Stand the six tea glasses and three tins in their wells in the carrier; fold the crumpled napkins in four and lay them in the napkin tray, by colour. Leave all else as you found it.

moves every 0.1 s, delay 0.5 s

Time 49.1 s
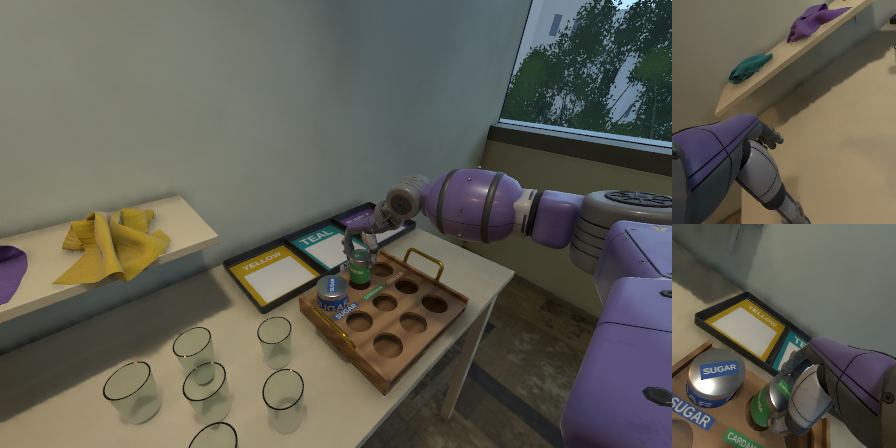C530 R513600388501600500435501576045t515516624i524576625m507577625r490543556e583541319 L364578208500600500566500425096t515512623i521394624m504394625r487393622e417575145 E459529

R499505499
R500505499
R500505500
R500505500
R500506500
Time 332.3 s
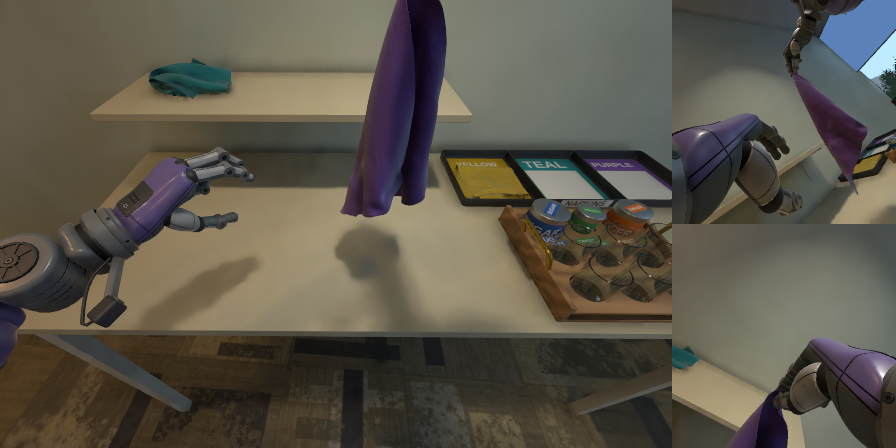C546 R519502343481581556501443582000t515539625i519550625m506545624r490543556e597484264 L461564329558555560462584461055t515488624i524419626m507418625r490460566e380563233 E500546

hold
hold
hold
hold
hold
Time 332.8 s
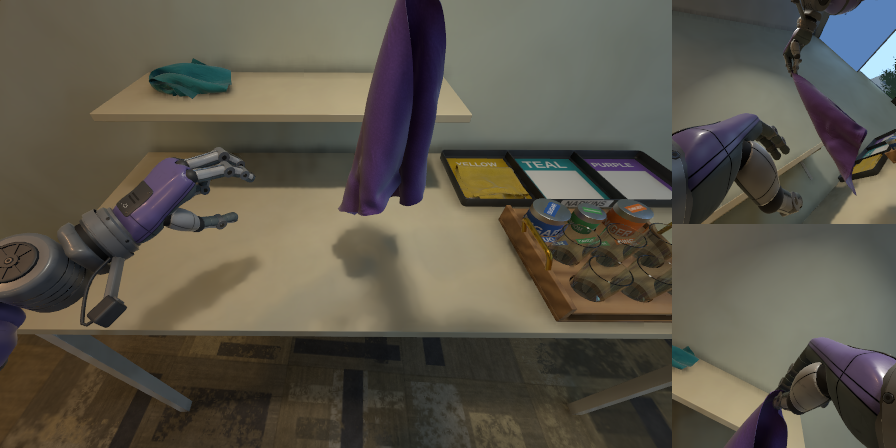C546 R519502343481581556501443582000t515539625i519550625m506545624r490543556e597484264 L461564329558555560462584461055t515488624i524419626m507418625r490460566e380563233 E500546

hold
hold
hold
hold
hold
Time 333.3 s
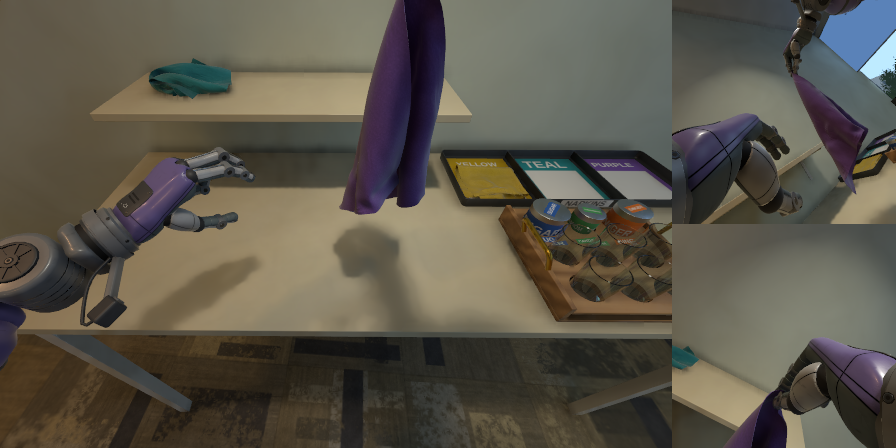C546 R519502343481581556501443582000t515539625i519550625m506545624r490543556e597484264 L461564329558555560462584461055t515488624i524419626m507418625r490460566e380563233 E500546

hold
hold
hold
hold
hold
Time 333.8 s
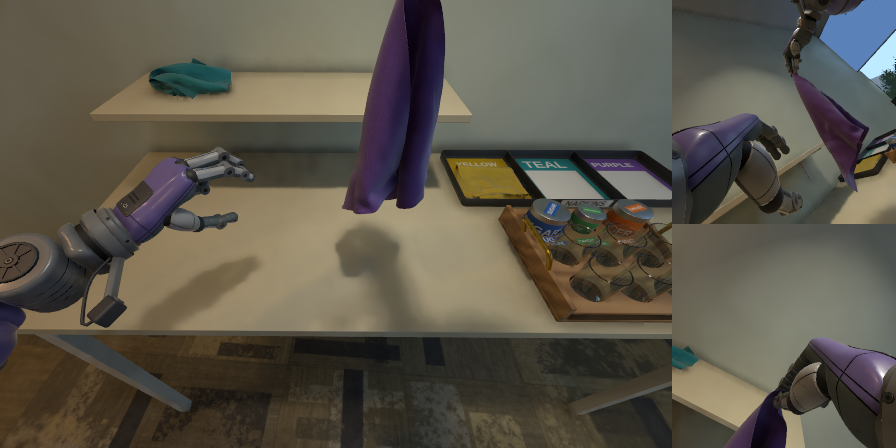C546 R519502343481581556501443582000t515539625i519550625m506545624r490543556e597484264 L461564329558555560462584461055t515488624i524419626m507418625r490460566e380563233 E500546

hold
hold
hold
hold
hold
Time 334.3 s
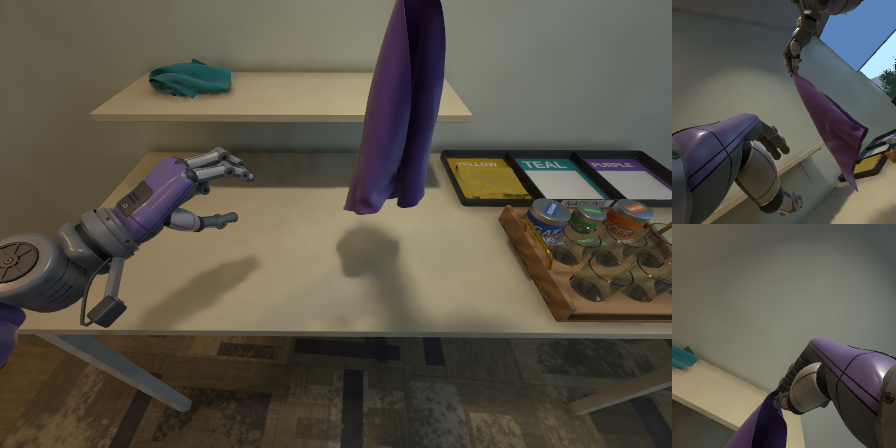C546 R519502343481581556501443582000t515539625i519550625m506545624r490543556e597484264 L461564329558555560462584461055t515488624i524419626m507418625r490460566e380563233 E500546

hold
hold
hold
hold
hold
